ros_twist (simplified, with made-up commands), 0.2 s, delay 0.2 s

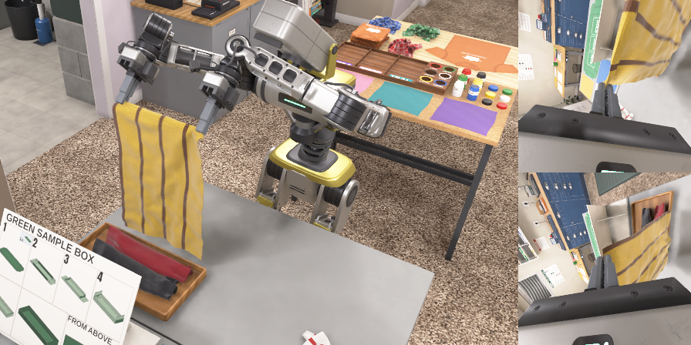R 540 -256 1285, 73 6 -68, -67 -8 -73, 3. L 515 -14 1285, 73 6 -68, -67 -8 -74, 2. Base. Camera 1328 688 1952, -67 -44 -59, -58 81 5

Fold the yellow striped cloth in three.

right_twist: {linear: {x: -0.068, y: -0.005, z: -0.085}, angular: {x: -0.01, y: 0.19, z: -0.03}}
right_gripper: {position: 0.003}
left_twist: {linear: {x: -0.073, y: -0.008, z: -0.084}, angular: {x: -0.01, y: 0.22, z: -0.02}}
left_gripper: {position: 0.003}
cmd_vel: {linear: {x: 0.000, y: 0.000}, angular: {z: 0.00}}
